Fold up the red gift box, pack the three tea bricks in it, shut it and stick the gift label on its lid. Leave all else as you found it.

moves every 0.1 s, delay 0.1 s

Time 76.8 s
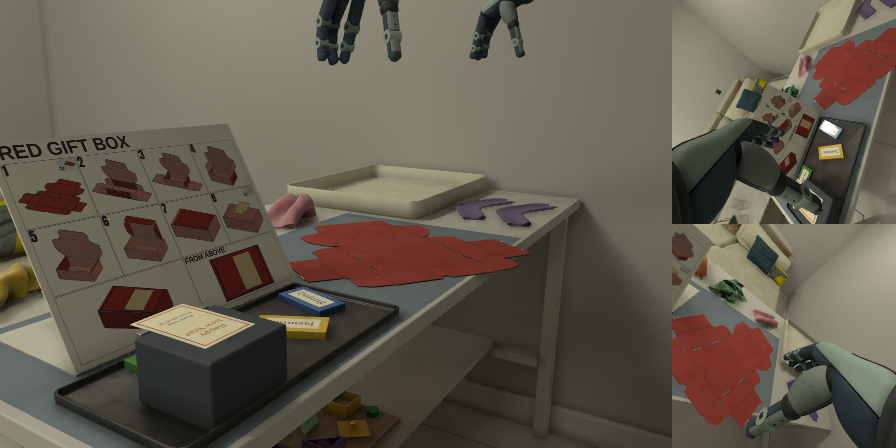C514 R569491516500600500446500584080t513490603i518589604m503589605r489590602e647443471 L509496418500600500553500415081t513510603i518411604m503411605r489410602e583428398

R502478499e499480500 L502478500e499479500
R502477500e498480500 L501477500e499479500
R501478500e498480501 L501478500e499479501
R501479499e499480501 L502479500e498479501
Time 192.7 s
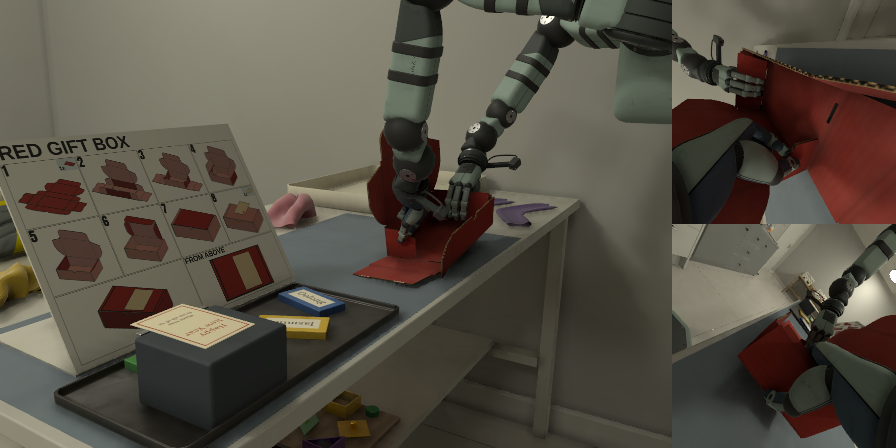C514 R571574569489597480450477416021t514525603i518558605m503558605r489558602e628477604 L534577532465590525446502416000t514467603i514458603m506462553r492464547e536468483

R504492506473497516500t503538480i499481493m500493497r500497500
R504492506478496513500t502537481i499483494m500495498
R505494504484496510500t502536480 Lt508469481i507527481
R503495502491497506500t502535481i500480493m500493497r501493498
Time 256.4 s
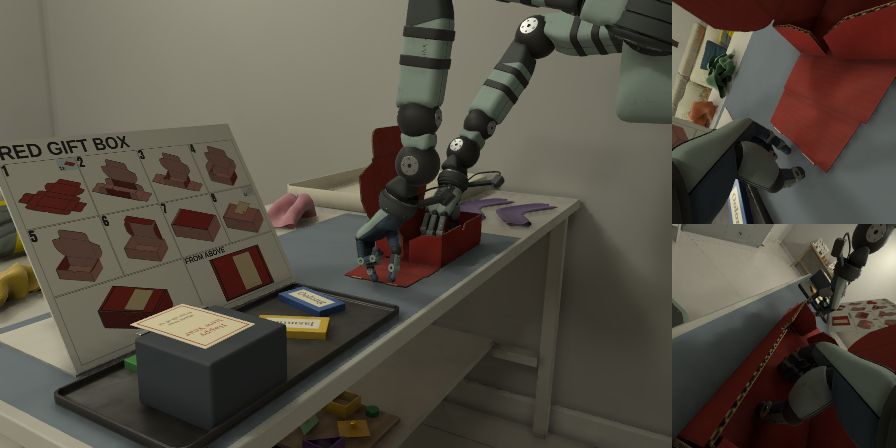C514 R558586555499600500441499419045t513507604i518564605m504566604r489568602e609482591 L522585496508596475574477437013t512478604i513444605m505463562r492467556e538463485

Rt499507500 L505502509
Rt500509500 L504502506
Rt500512499i500499500m500499500 Li500498501
Ri500499500 L503502504i500497501
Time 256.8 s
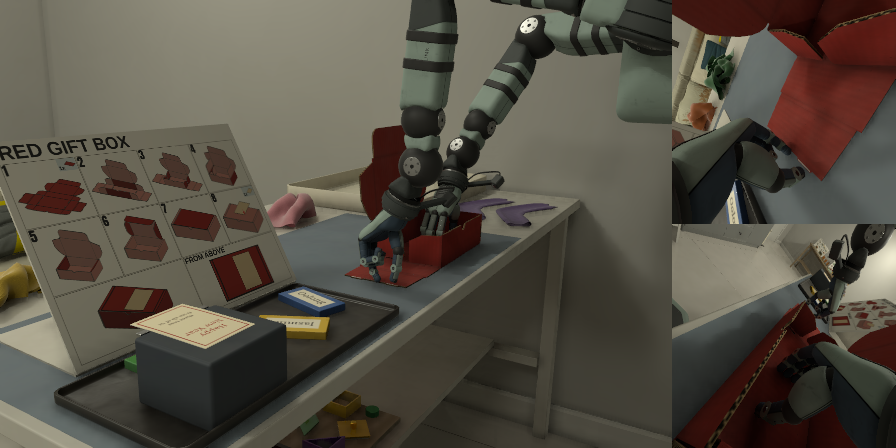C514 R558586555499600500441499419046t513506604i518564605m503566605r489568602e609482591 L523585498507596474575478437012t512478604i513445605m505463562r492467556e539464488

hold
Rt500511500 L503502504501501498500
L503503503510501493500i500496501
Rt500510500i500500501 L502503502520501486500
L502504501529500480500i500495501
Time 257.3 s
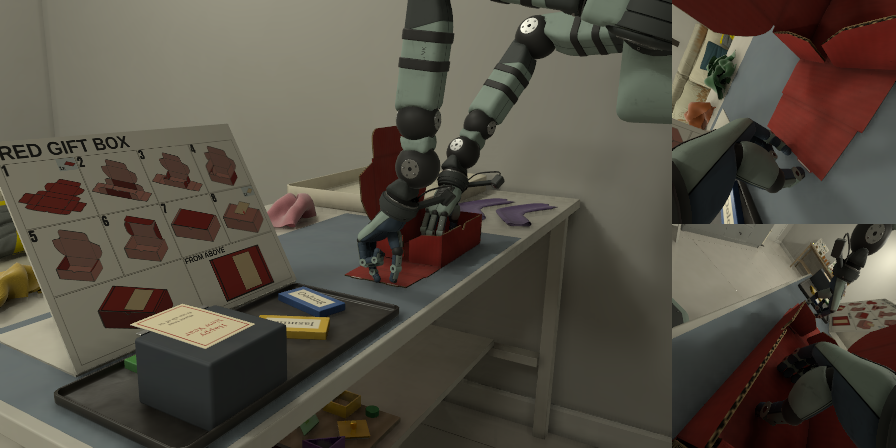C514 R558586555499600500441499419046t513507604i518564605m503566604r489568602e609482591 L523585497512598483574479436012t512478604i512445605m505463562r492467556e537464484

Rm500500501 L501505502534501478500
L502505502533501479500
L504504503528502482500i500493502
Rt500511500 L505501504517502489500i500491502
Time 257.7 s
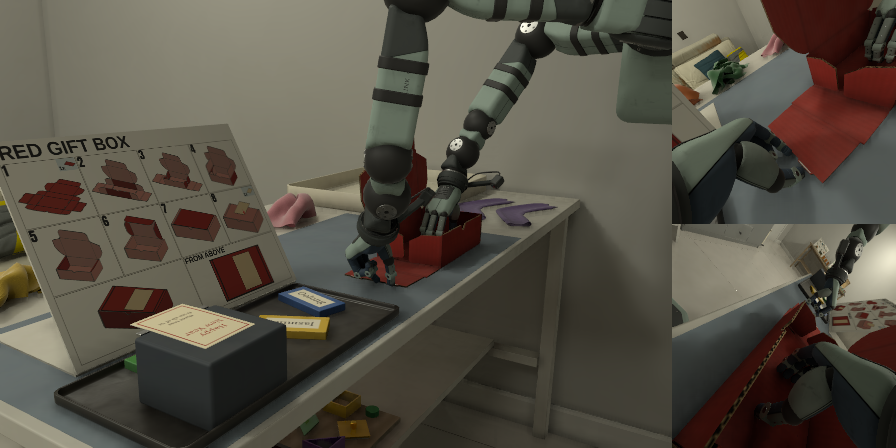C514 R558586555499600500441499419046t513505604i518562605m503564605r489568602e609482591 L521586496539588526570490429011t512478604i513447604m505463562r492467556e527475457

Rt500510500 L507498506
L507493508503501499500i500491502
Rt500508500i500503500 L506489509502501499500
Rm500503500 L505491509i501492501
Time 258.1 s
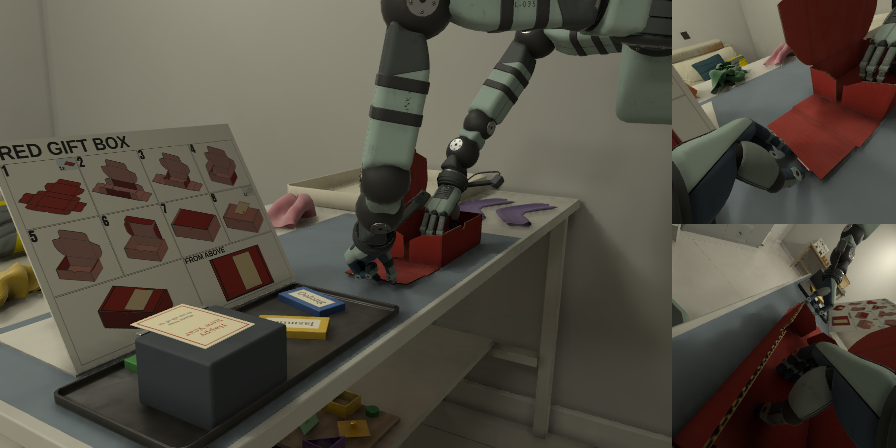C514 R558586555499600500441500419044t513505604i518561605m504564605r489568602e609482592 L522585496544583534569493428013t512478604i512443606m505463562r492467556e527481449

Rt500507500i500504501m500503501 L505495508i501493501
Ri500504501
hold
L504499508
L506493510
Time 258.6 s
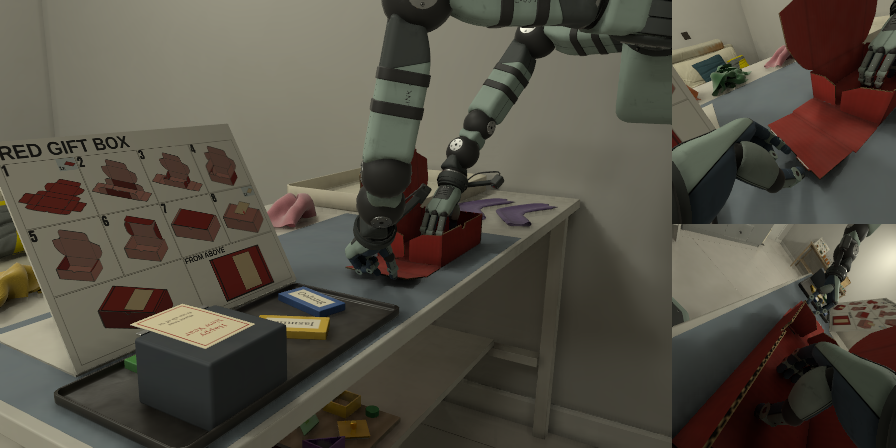C514 R558586555499600500441500419045t513505604i518562604m503564604r489568602e609482591 L522583496544583534569492428013t512478604i512443606m505463562r492467556e527478449

L508487513
L510485516i502494501
L512487518
L514491518
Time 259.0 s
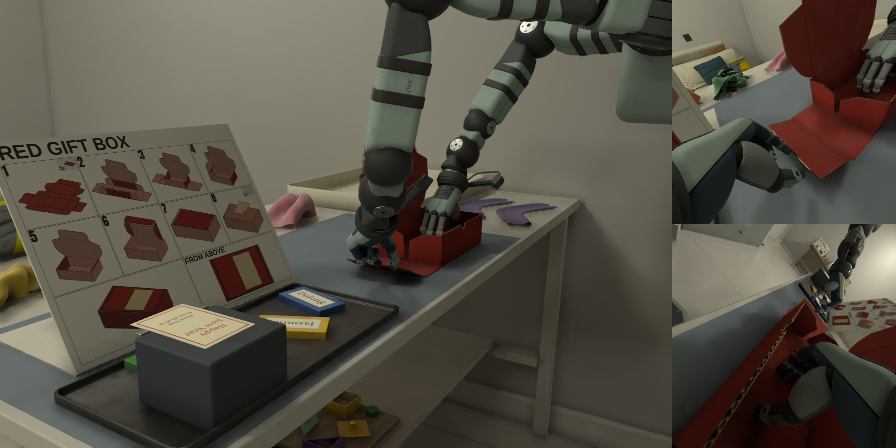C514 R558586555499600500441500419045t513505604i518561604m503564604r489568602e609482591 L523579498544583534569493428012t512478604i512444605m505463562r492467556e527474450

L514495517i501491502
L512500513i501490502
hold
Rt500506501 L503509497i499489502
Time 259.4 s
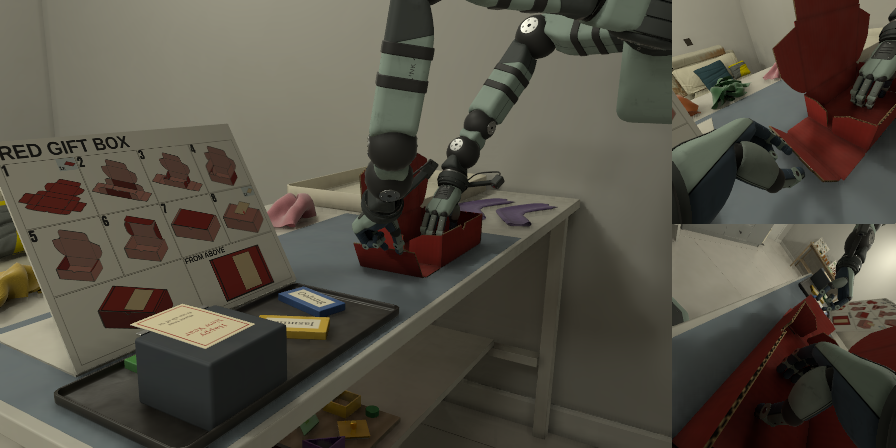C514 R558586555499600500441500419045t513505604i518562604m503564604r489568602e609482591 L525574503544583536569494428012t512479604i514446604m505463562r492467556e527470452

Ri500505501 L497512487i499488502
L492516482
Rt500506500i500504501 L490518482i499491502
Rt500509500i500502501m500502501 L492512489
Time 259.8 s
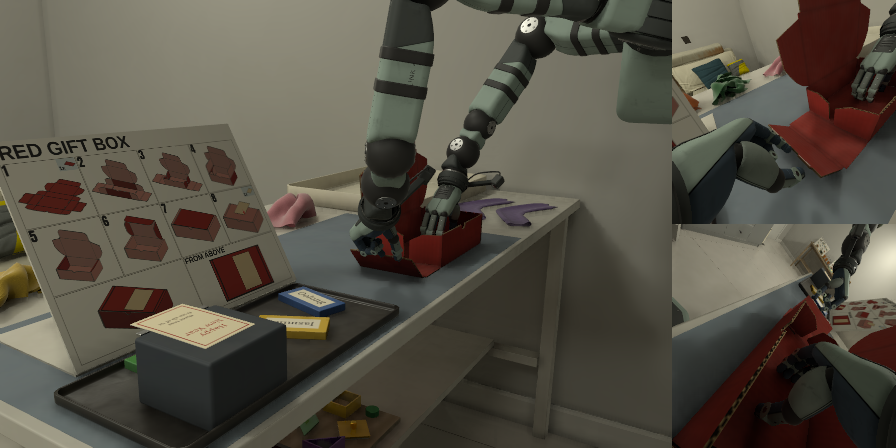C514 R558586556499600501441500419045t513506604i518562604m503564604r489568602e609482591 L524577498545582535568493427014t512479604i514441606m505463562r492467556e527473449

Rt500510500m500501501 Li499504499
L499500500i499508498
Rt500509500m500502501 L500500500i500508498
Rt500508500i500503501
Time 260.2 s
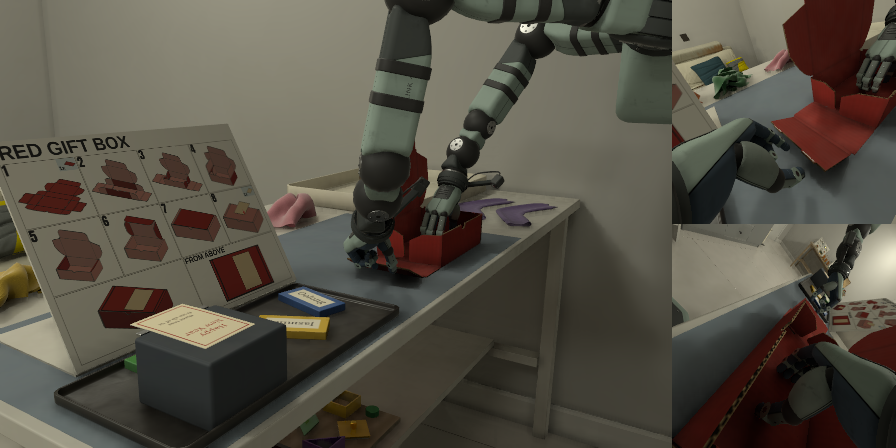C514 R558586556499600500441500419045t513506604i518562604m503564604r489568602e609481591 L522580495545582534568493427015t512479604i513439606m505463562r492467556e527476448

Rt500507500
Rt500506500i500504501 L499505501i500501500
L498515502501500499500
L499518506502501499500
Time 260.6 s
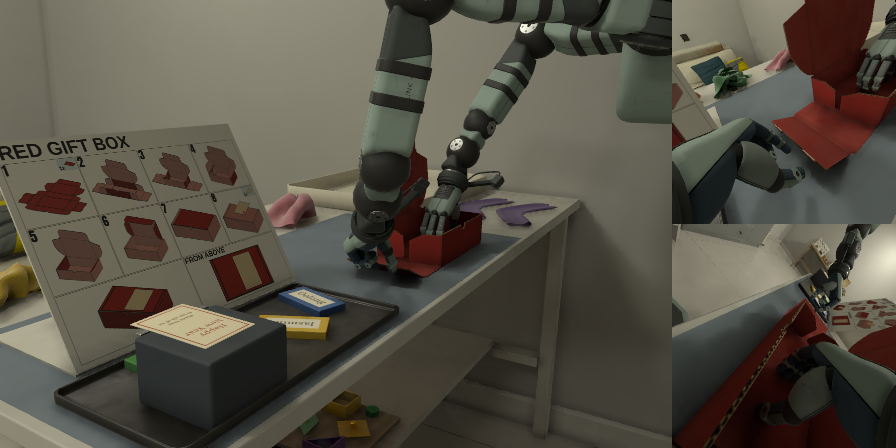C514 R558586556499600500441500419045t513506604i518562604m503564604r489568602e609481591 L522581495545582534568493427013t512479604i513442605m505463562r492467556e527477447

Rt499505501m500503501 L503512510502500499500
L507503514502500499500
Ri500505501 L510499514
Rt500507500i500504501m500503501 L509495513499500500500
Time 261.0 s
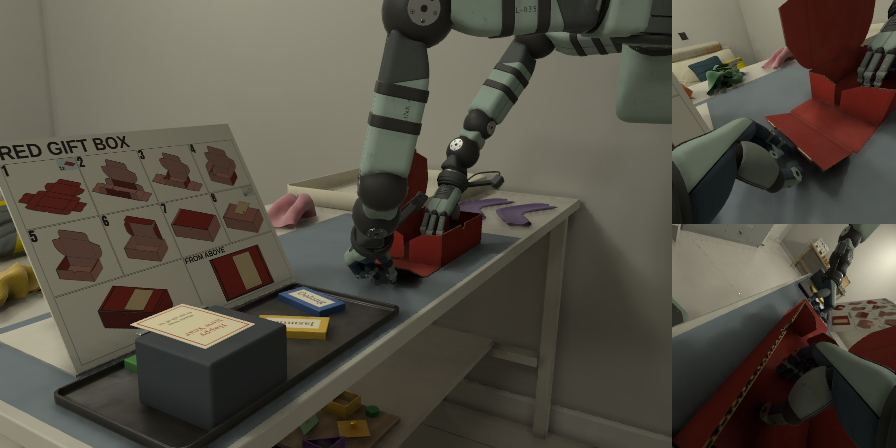C514 R558586555499600500441500419045t513506604i518562604m504564604r489568602e609481591 L522586498547581536568494427013t512479604i513442605m505463562r492467556e527483449

Rt500510500i500502501m500502501 L506490512497500502500
Rt500511500m500501501 L505485511496500503500
L506482511494500504500
Rt500510500 L506481512492500505500
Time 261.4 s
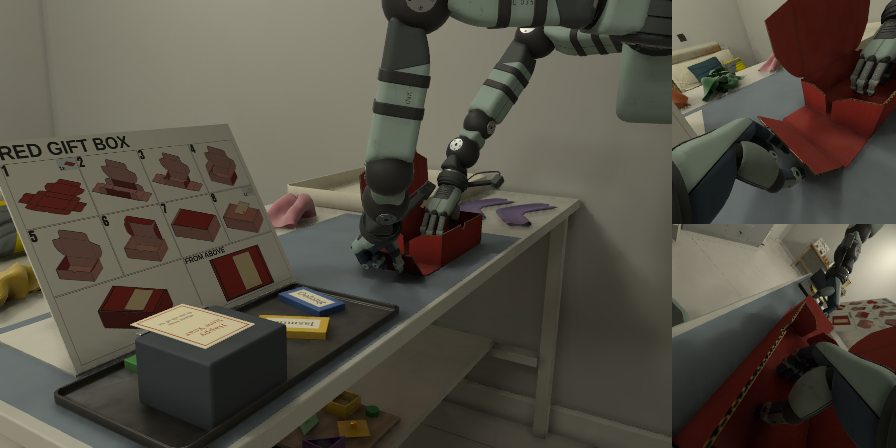C514 R558586555499600500441500419045t513506604i518562604m503564604r489568602e609481591 L526582503545582534568493427013t512479604i513443605m505463562r492467556e527478453

Rt500509500i500503501m500502501 L507480513492500505500i499501500
L506484510493500504500
Rt500508500 L503492505
Rt500507500i500504501
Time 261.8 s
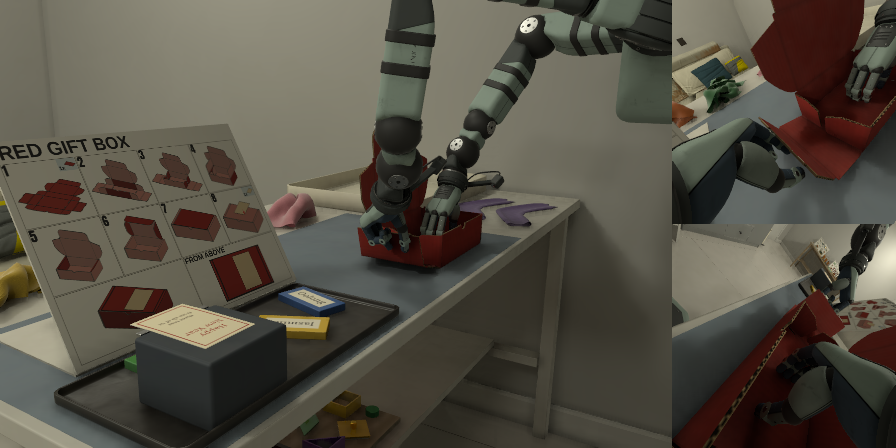C514 R558586556499600500441500419044t513506604i518562604m503564604r489568602e609481591 L528574507539589525569490428013t512479604i512443605m505463562r492467556e529465460

Rt500506500m500502501
hold
Li500499500
Lt500506501i500491502m500500507r500500503
Lt500518502i502480502m499491527r500501518
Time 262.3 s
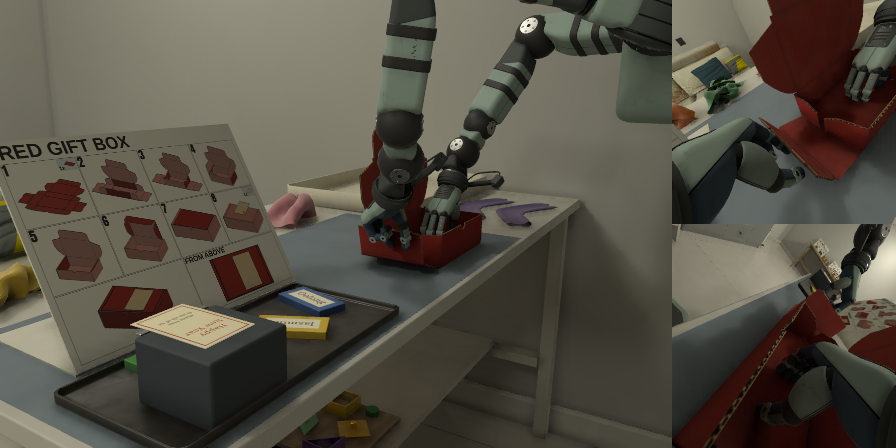C514 R558586556499600500441499419045t513506604i518562604m504564604r489568602e609482591 L528573507539589524569490428013t512479604i512443605m505463562r492467556e529464460

Lt500527500i502476500m498468540r498481540
Lt500526497i504477497m498455534r498451542
Lm499458517r498449527
Li504490498m500477504r500463507
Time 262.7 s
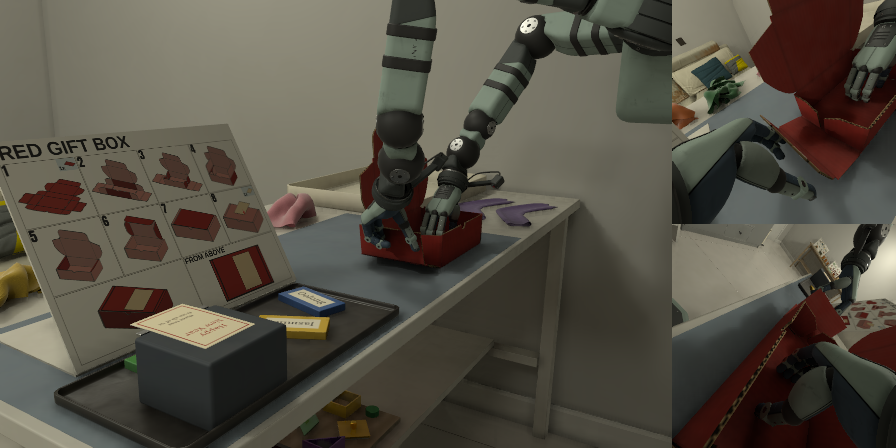C514 R558586556499600500441499419045t513506604i518562604m504564604r489568602e609482591 L528573507539589524569490428062t512503605i514420606m503437602r490450596e529464460

Li503493498m501488499r500483499
Li504494498r500492498
Li504495498r500496499
Rt499505501i500505501m500503501 L500500502500501500500
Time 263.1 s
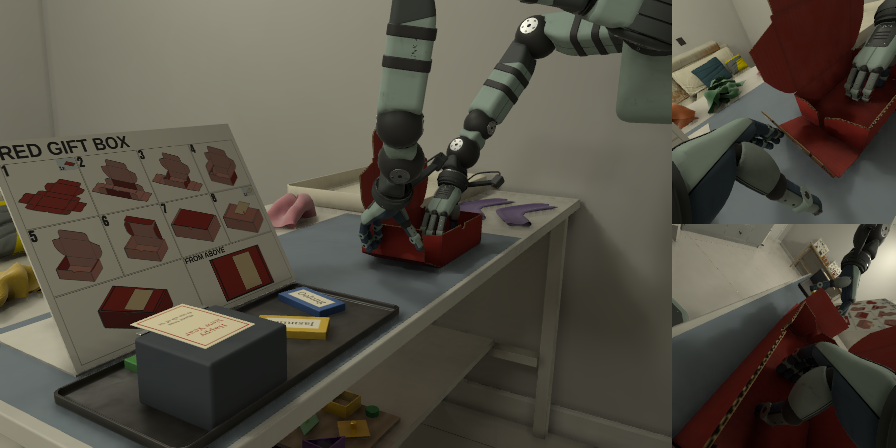C514 R558586556499600500441499419045t513506604i518562604m504564604r489568602e609482591 L528573507539589524569490428081t512511603i516411604m503412606r489412603e529464460

L503497500499501500500t500491502i501503501m500504500r500503500
L509492496497501501500t500489502i500506501m500507500r500507500
Rt500506500i500504501 L512488498496500503500i500505501m500505500r500510500
Rt500509500i500503501m500502501 L510485507495500503500i501503500m500505500r500505500
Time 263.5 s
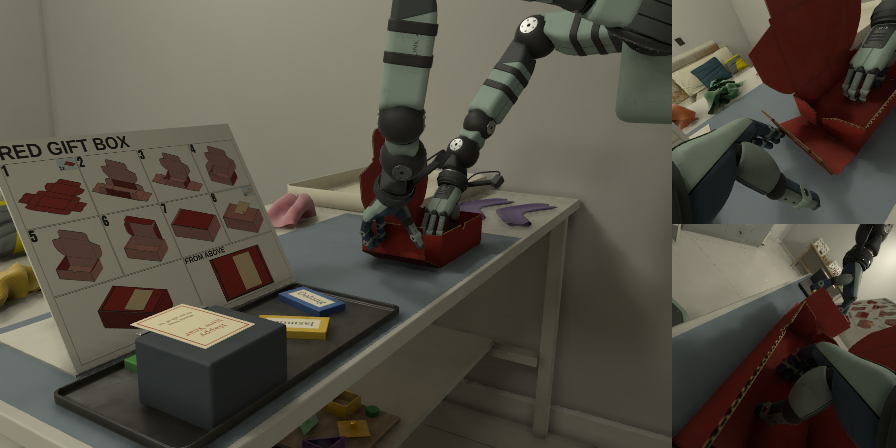C514 R558586555500600500441500419044t513506604i518562604m504564604r489568602e609481591 L530572506538590522568489428077t512504604i517415605m504415605r489414602e530461461

Rt500510500i500502501 L508486515494500503500i501499499m500505500r500504500
L508488519494501504500i501498499
Rt500509500i500503501 L509491519494501504500i501496498
L509494520495500503500i501496498
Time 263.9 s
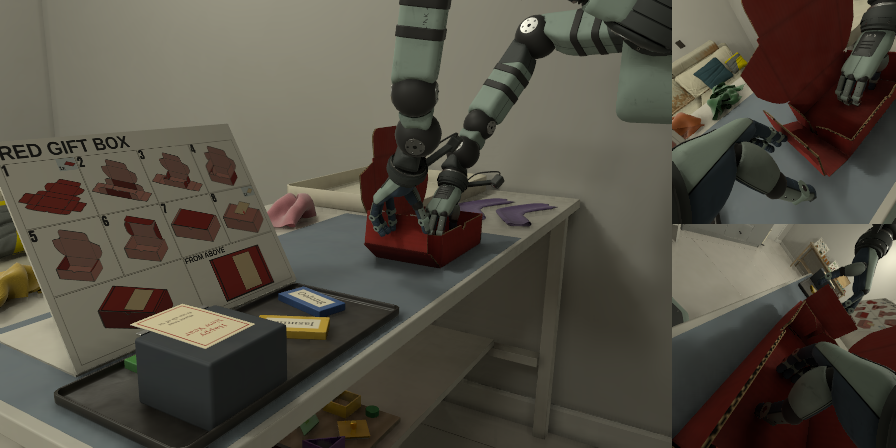C514 R558586556499600500441500419044t513506604i518562605m504564605r489568602e609481591 L534566511533593515569487429066t512500605i516422607m504421605r489420602e535453468

Rt500508500 L510497519496500502500t500501500i501494498
Rt500507500 L510501517497500501500t501491500i501496499m500503500
Ri500504501 L509503515498500501500t501477500i501504501m500507500
Rt500506500m500502500 L507504512t502464495i500514501m500511499
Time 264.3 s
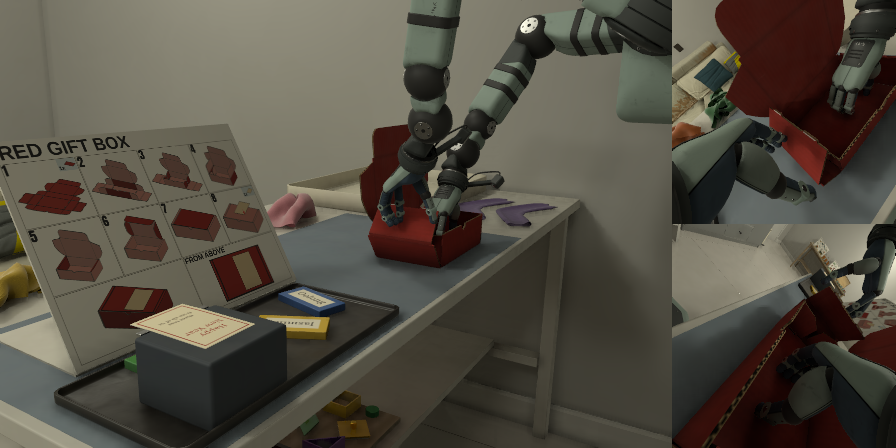C514 R558586556499600500441500419044t513506604i518562605m504564605r489568602e609482591 L537564517530595510570485430066t512500605i516422607m504421605r489421602e540449478

L505504510499503501500t500508499i501498498m500497500
Rt499505501m500503501 L504504508498506502500i502493496
Ri500505501 L504503507495511505500i502490495
L502502508492515508500i502492496
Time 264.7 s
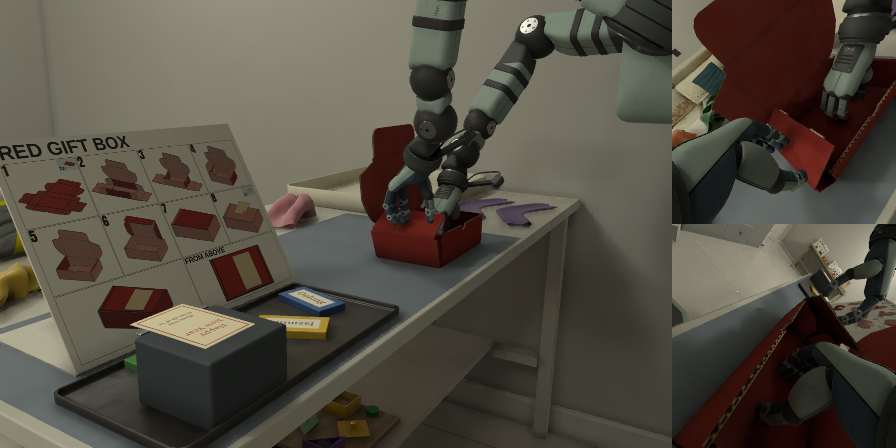C514 R558586556499600500441499419045t513506604i518562605m503565604r489568602e609482591 L540565522528596507568486428052t513489605i517426606m504424605r489421602e542449483

Rt500508500i500503501m500501501 L501502510490520510500
Rt500513499i500501500m500500501 L500502510487524511500t500502500i500496499
Rt500515499i500499500m500499500 L498503509489529509500i500496501
Rt500514499 L495504507494534505500i499497501
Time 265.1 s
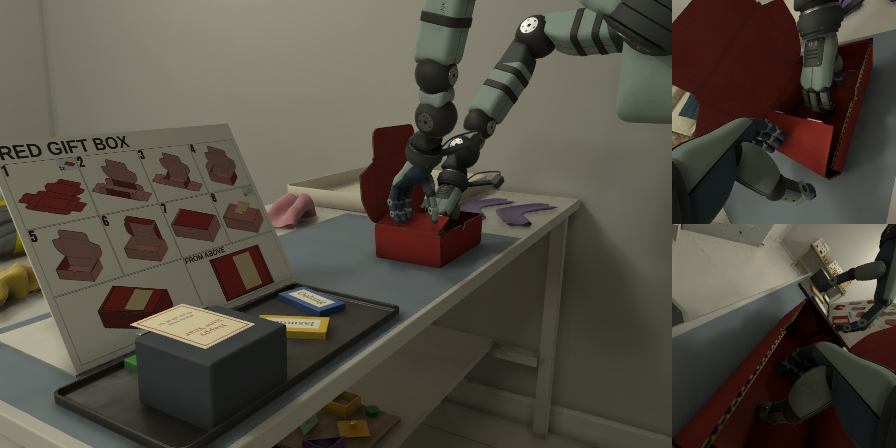C514 R558586556499600500441500419045t513506604i518562605m503565605r489568602e609481591 L541566525513598487547483413066t513499604i519420603m504421605r489421602e550447492

Rt500512499i500500501m500499500 L493507505500537501500i499499501
Rt500510500i500501501 L492510505506537500500i499500501
Rt500508500m500500501 L493513507509536499500t500496500i500507501m500502500r500503500
Rt500507500i500503501 L494515510509535498500t500495501i500508502r500505500
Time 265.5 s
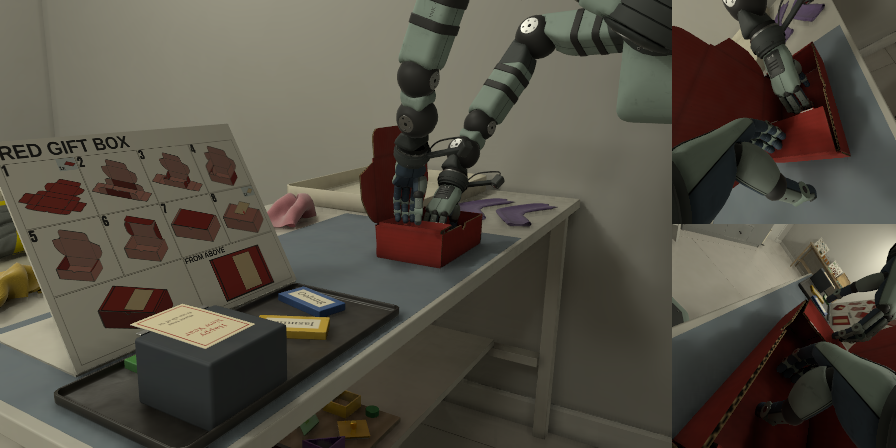C514 R558586556499600500441500419045t513506604i518562604m503566604r489568602e609482591 L538567527499599483499483401066t513500604i518418604m503426604r489421602e548451492

Rt500507500 L495513508507527498500t500484500i500513501m500503501r500504500
Rt500506501i500504501m500501501 L497508503503513499500t501474498i500517500m500507500
Lt501476497i500515499
Rt500505501m500502501 Lt500510500i500494500m500496501
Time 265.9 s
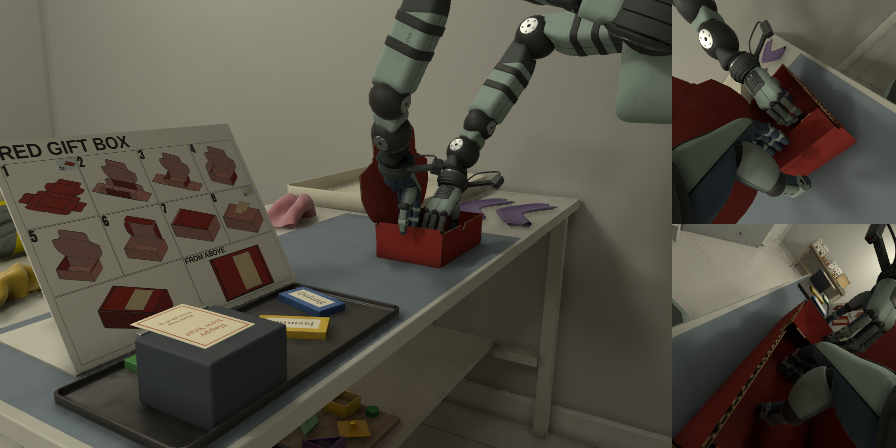C514 R558586556499600500441499419045t513506604i518562605m503565605r489568602e609481591 L536572531497600494462493408042t513485605i518432606m503430605r490425602e542460491

Rt500507500 Lt499519501i500487500
Rt500511499i500502500m500501500 Lt499521500i500486499
Rt500513499i500501500m500499500 Lt500508499i500495499m500497500
Li500501500m500498500
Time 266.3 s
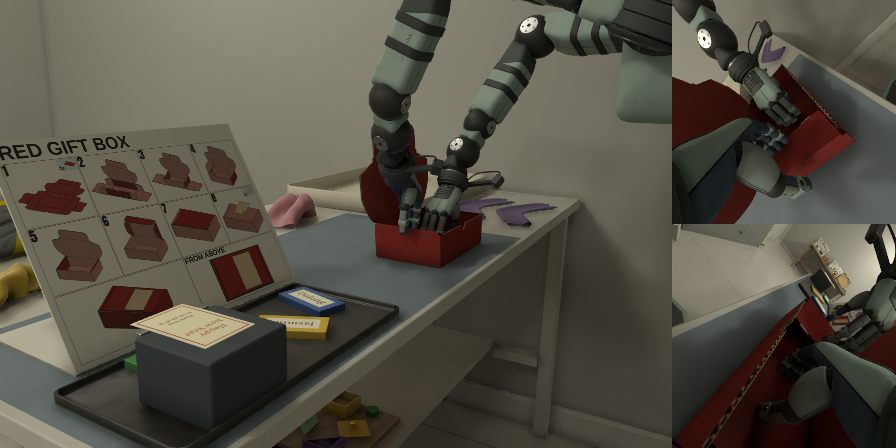C514 R558586556499600500441500419045t513506604i518562605m503565605r489568602e609481591 L536572531497600494462493408055t513494605i518426605m503427605r490425602e542460491

Rt500510500i500501501m500500501 L502506499502504498500t500501500i500500501m500496500r500498500
Rt500509500i500502501 L506516495505512497500m500496500
Rt500508500 L506522493505513497500t500496500i500503500m500501500r500502500
L503520495503507498500t501487500i500508500m500506500
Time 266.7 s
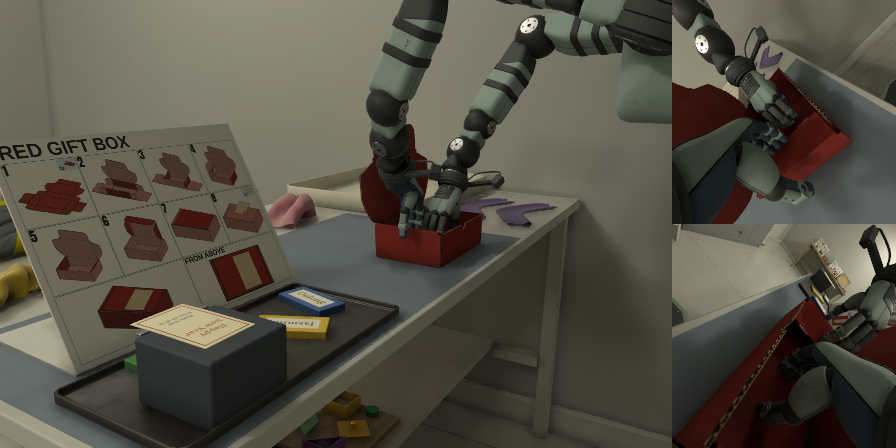C514 R558586556499600500441500419045t513507604i518563604m503566604r489568602e609481591 L537573530498600496458496409060t513497604i518425605m503424605r490424602e540464490

Rt500507501i500503501m500501501 L501517498t501486500i500509500m500507500r500507500
Rt500506501 L501515499t500494500i500505500m500504500
Ri500504501 L501512501t500496500i500505500m500504500r500507500
L500509502t500497500i500505500m500505500r500507500
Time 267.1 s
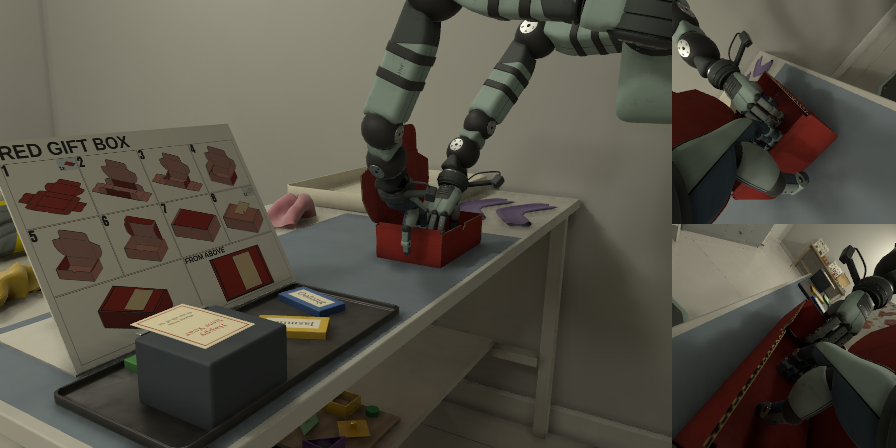C514 R558586556499600500441500419045t513506604i518562605m503566605r489568602e609481591 L538581529500600501449501414044t513486604i517430605m503428605r490429602e538472489

Rt500509500i500502501m500500501 L499507501i500506500r500501500
Rt500511499i500501500 Lt500496500i500505500m500504500r500501500
Lt500496499i500505499m500504500r500501500
L498502499t500495499i500506499m500504500r500501500
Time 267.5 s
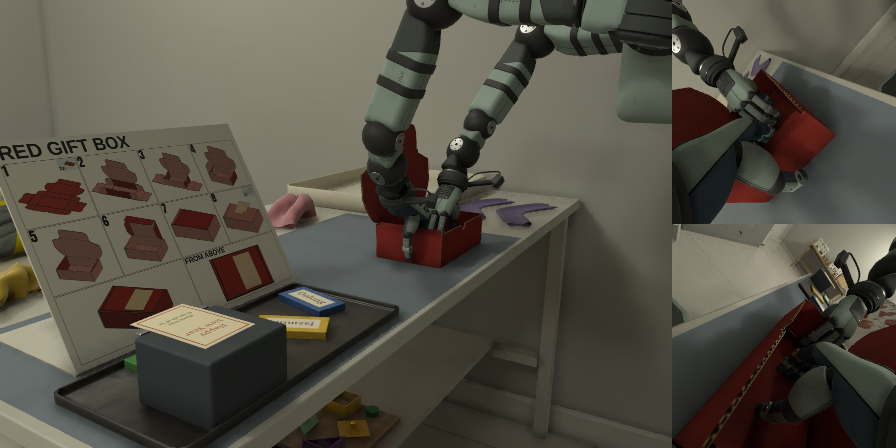C514 R558586556499600500441500419045t513506604i518562605m503565605r489568602e609481591 L539584530500600501449501414037t513482604i517433605m503432605r490433602e538474489

Rt500509500i500502501 Lt500494499i500507500m500505500r500501500
Rt500508501m500500501 Lt500494499i500508500m500505500r500502500
Rt500507501i500503501m500501501 Lt500494499i500508499m500505499
Rt500506501 Lt500493499i500510499m500506499
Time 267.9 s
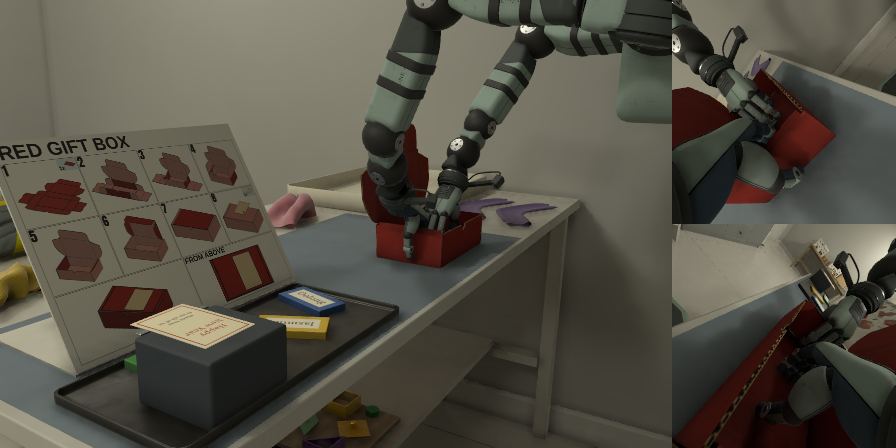C514 R558586556499600500441499419045t513506604i518562605m503566605r489568602e609481591 L539584530500600501449501414028t513476603i517436606m503435605r490434602e538475489

Lt500492498i500510498m500507499r500502500
Rt500507500 L497501498t501491498i500511498
Rt500510499i500501500m500500501 Lt501490497i500511498m500507499r500502500
Rt500511499 L497501498t501489496i500512497m500507498r500503499
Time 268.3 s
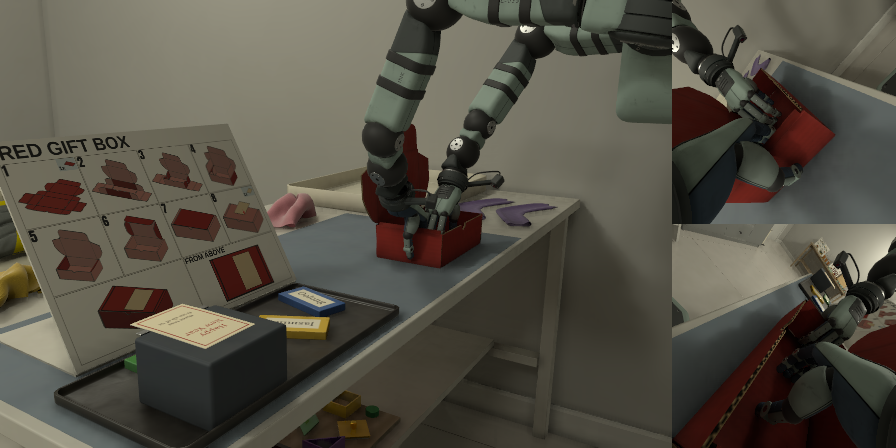C514 R558586556499600500441500419045t513507605i518562605m503566605r489568602e609481591 L539584530500600501449501414024t513474603i517438605m503437605r490436602e538475489

Lt501488496i500513497m500508498
Rt500509500i500502501 L498500498t501488496r500503500
Rt500508501 Lt501488496i499513497m501508498r500502500
Rt500507501i500503501m500501501 Lt501486496i499513497m501508498r500502500
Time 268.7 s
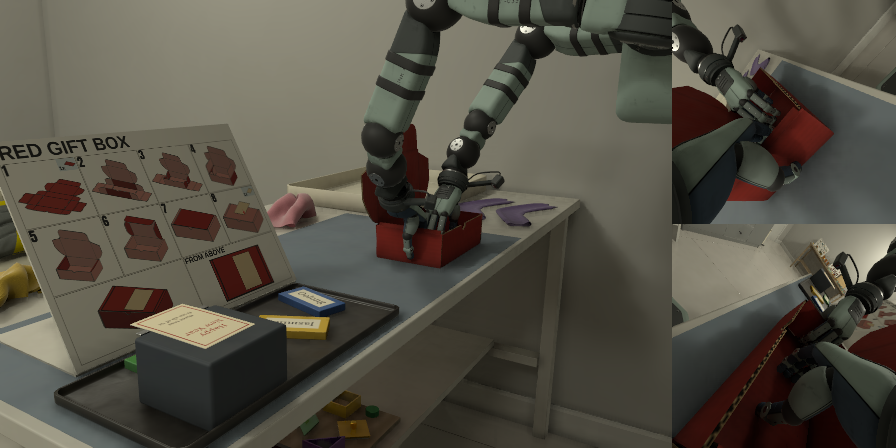C514 R558586556499600500441499419045t513506604i518563604m503566605r489568602e609481591 L538584530500600501449501414020t514472603i518440605m503439605r490439602e538475489

Rt500506501 Lt501485495i499514497r500503500
Rt500505500 Lt501484494i500515496m500509497
Rt500507500 Lt502483493i500516495m500509497r500503499
Rt500509500i500502501m500500501 Lt502482493i499516495m500510497r500504499
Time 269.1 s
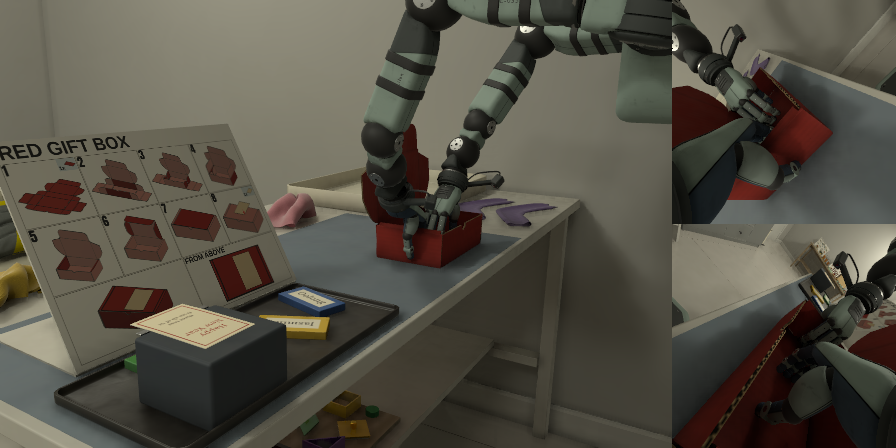C514 R558586556499600500441500419045t513506604i518562605m503565605r489568602e609481591 L538584529500600500449500414016t513470603i518442605m504441605r489440602e538475489

Lt502481492i499516495
Lt502480491i499517495
Rt500508500i500503500m500501500 Lt503479490i500517494m500510496
Rt500507500 Lt503478490i499518494r500503500
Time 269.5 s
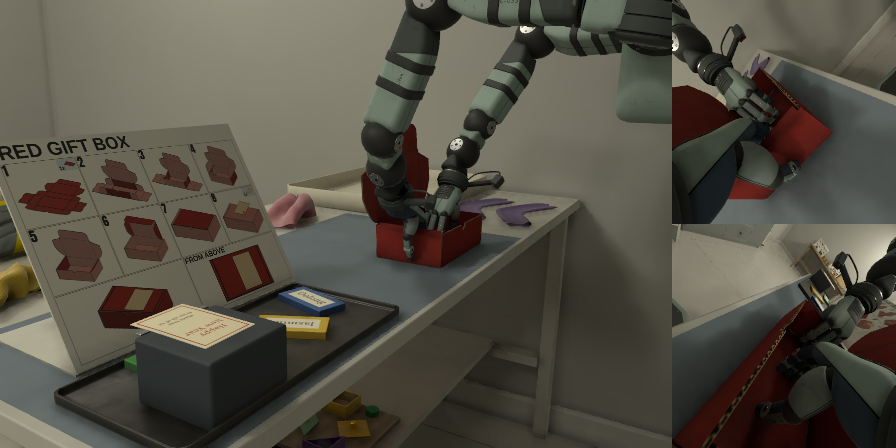C514 R558586556499600500441499419045t513506604i518562605m503565605r489568602e609481591 L538584529500600500449500414014t513469602i517444605m503443605r489442602e538475489

Lt503477489m500510496
Ri500503501 Lt503476488i499519493m501511496r501504499
Rt500509500i500502501
Rt500510500m500500501 Lt504474487i500520492r500504499
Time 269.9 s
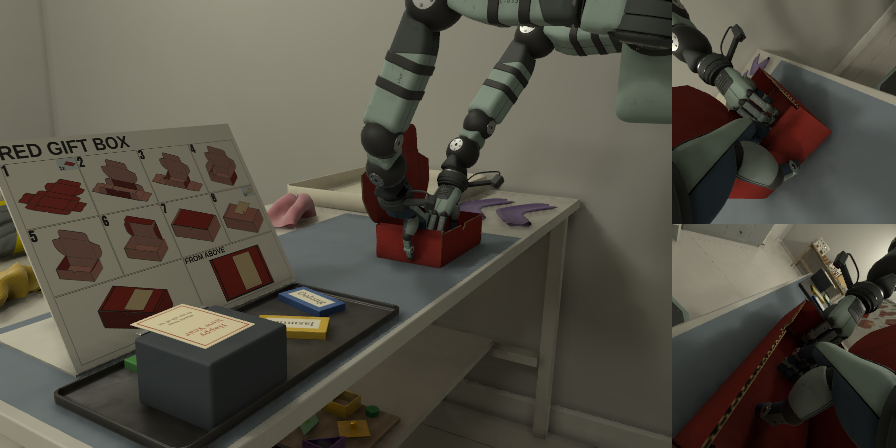C514 R558586556500600500441500419045t513506604i518562604m503565604r489568602e609481591 L538584529500600500449500414011t513468602i517445605m503444605r489443602e538475489

hold
Lt504473485i500520492m500511496
Rt500509500 Lt504472485i500521492r501504499
Rm500501501 Lt504471483i500521491
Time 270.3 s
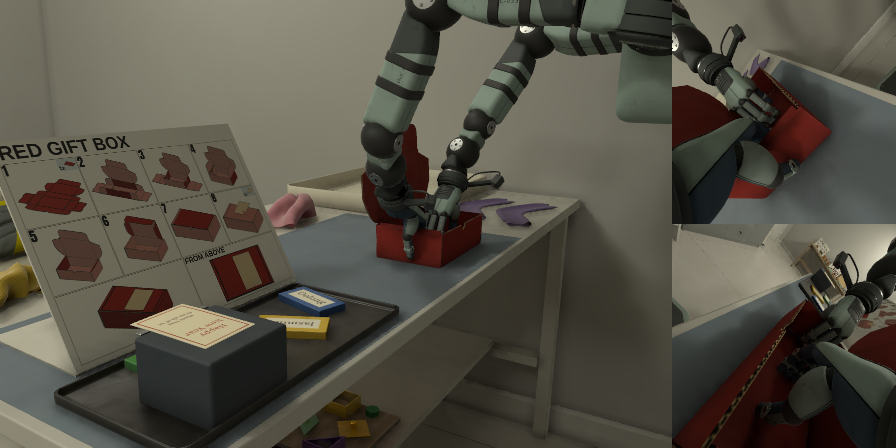C514 R558586556499600500441500419045t513506604i518562604m503565604r489568602e609481591 L538584529500600500449500414010t513468602i517446605m504445605r489444602e538475489

Rt500508500
Ri500503501
hold
Rt500507500
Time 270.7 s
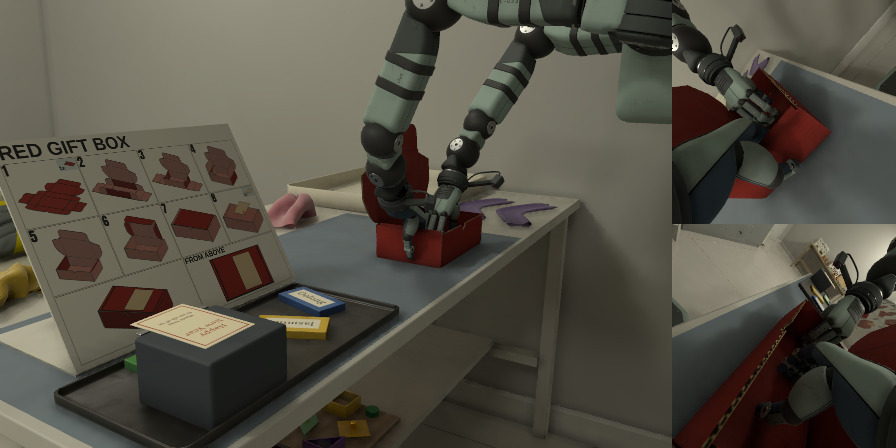C514 R558586556499600500441500419045t513506604i518562604m503565604r489568602e609481591 L538584529500600500449500414008t513467602i514447605m504446605r490445602e538475489

R505514501
R504506500
R502497500i500504501e503499503
R501490499
R501480498500501501500t499500500i500504500m500502500 Lt505473484i503521491m500510495r500504499
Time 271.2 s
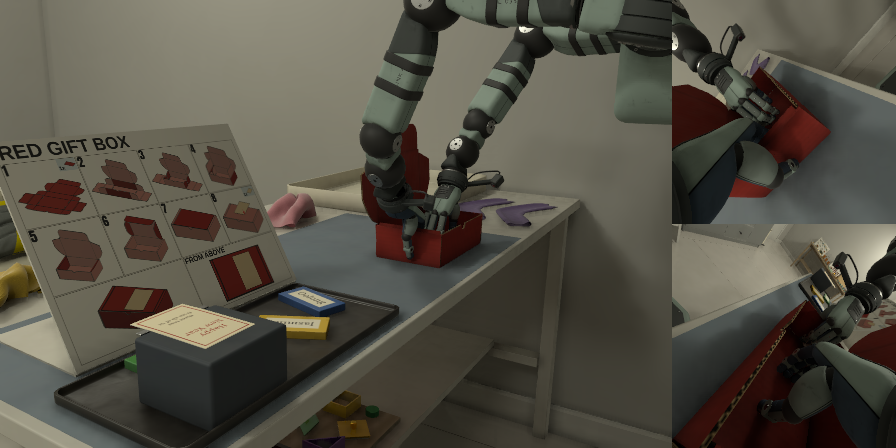C514 R558586556500600500441500419041t513511604i518564605m503566605r489568602e610481592 L538585529500600500449500414007t513466602i514447605m504446605r490445602e538475489

R504461496499504502500i500502500 Lt504475485m500510495
R507449490498508504500m500501500
R509457473493511511500 Lt503476486i503522490r500502500
R508472459489511516500
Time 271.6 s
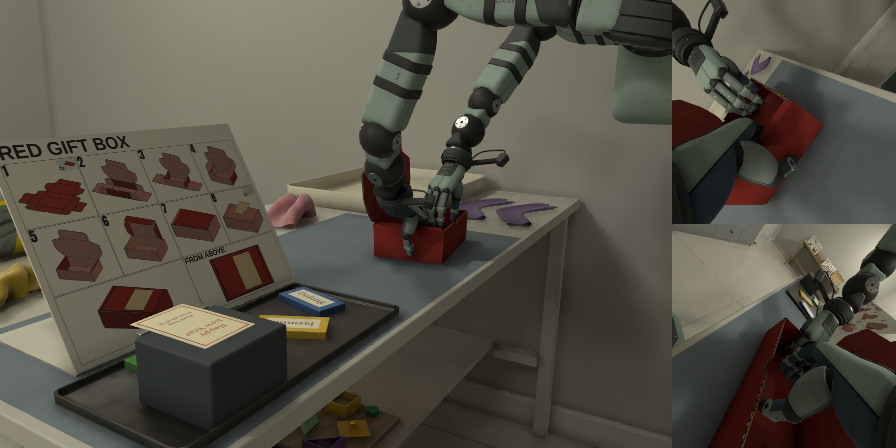C514 R559571554497600499436497423043t512511604i518567605m503568605r489568602e615469595 L538584529500600500449501414004t514464601i513447605m503448604r490448601e538474489

R506485464490509515500
R503493476493506510500 Lt501476487i499523490m501510497r500503499
R501498487496503505500
R501500495499501502500
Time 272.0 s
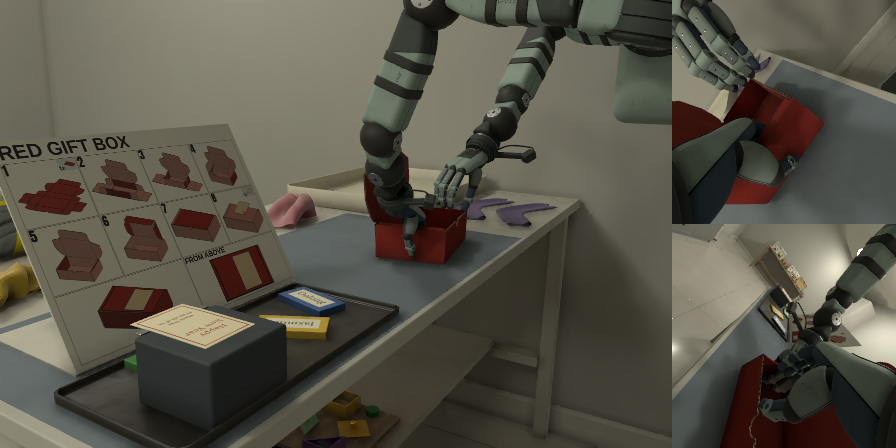C514 R561563540477596487430474434043t512511604i518567605m503568605r489568602e620472600 L538584529500600500449501414003t516463601i518448605m503449604r490449601e538474489

hold
Lt499477487i499521490
Lt498479489i499520491m500508496
Lt498481490i498518492m500507496
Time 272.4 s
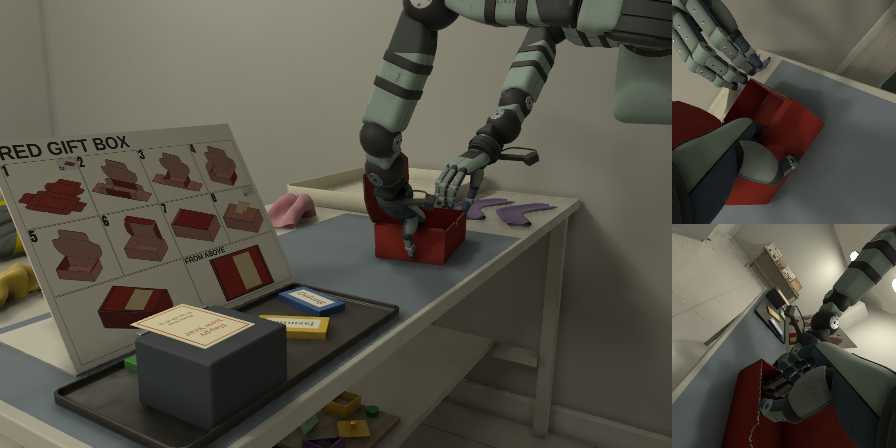C514 R561563538475596486429472435043t512511604i518567605m503568605r489568602e620473600 L538584529500600501449501414003t516464602i517448605m504449605r490450601e538474489

Rt506502501i500504500m500501500 Lt498479489i494515493
Rt528517498i501518498m500510501r500505500 Lt500477488i494513495r500503499
Rt543536487i503536490m500529501r499518499 Li498516493
Rt539553472i504543481m500546492r498537493
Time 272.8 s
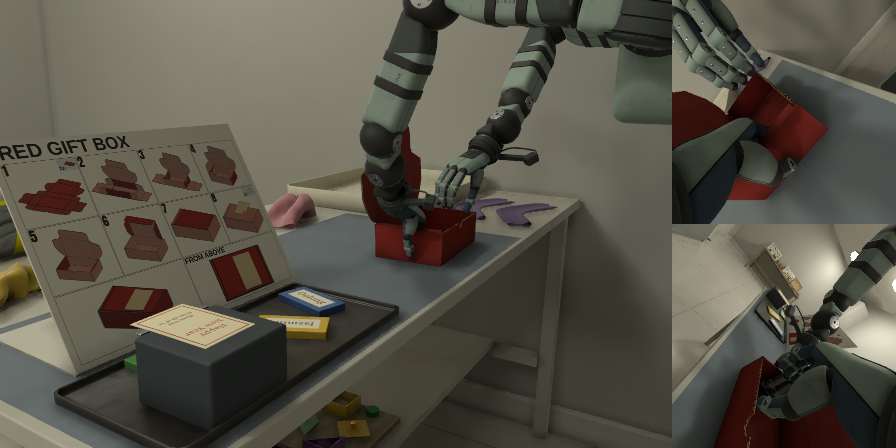C514 R561563538475596486429472435044t521515605i518573605m503570606r489569602e620473600 L538584529500600500449500414004t513465602i518449605m503449604r490449601e538474489

Rt513558462i504534480m500544484r497541486
Rt491545469i502517487r498530485
Rt489523483i501505495m500512490r499515489
Rt493507496i500493505m500505495r499508493
